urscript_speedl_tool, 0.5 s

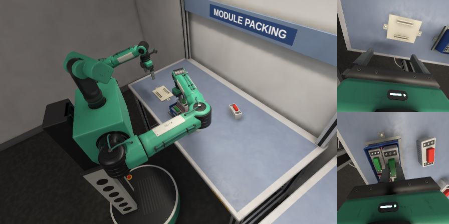R -32 873 938, 0 100 0, 85 0 53, 17. L -257 791 1171, 0 100 0, 53 0 -85, 110. Base. Camera 1844, -11 71 69, 99 15 0

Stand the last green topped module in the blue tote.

speedl(in_tool([-0.001, -0.003, 0.066, 0.00, 0.00, 0.00]), a=5) # right
rq_move(255) # right
speedl(in_tool([0.000, 0.000, 0.000, 0.00, 0.00, 0.00]), a=5) # left
rq_move(1) # left
set_base([0.000, 0.000, 0.000])
